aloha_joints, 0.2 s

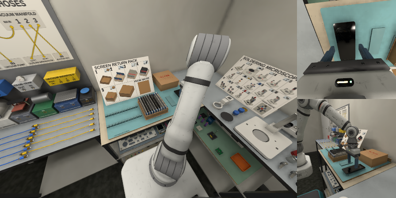R joints 46 26 102 0 51 -47, 423 -378 65, 0 0 -100, 0 100 0, 78. Torso joints 380. Base. Head -23 46. Camera -2 119 612, 64 -27 -72, -39 -92 0
[0.808, 0.462, 1.788, 0.004, 0.892, -0.812, 0.71, 0.380, 0.000, 0.000, 0.000, -0.399, 0.809]

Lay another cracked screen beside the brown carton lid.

[0.808, 0.485, 1.807, 0.003, 0.847, -0.811, 0.71, 0.380, 0.000, 0.000, 0.000, -0.399, 0.809]
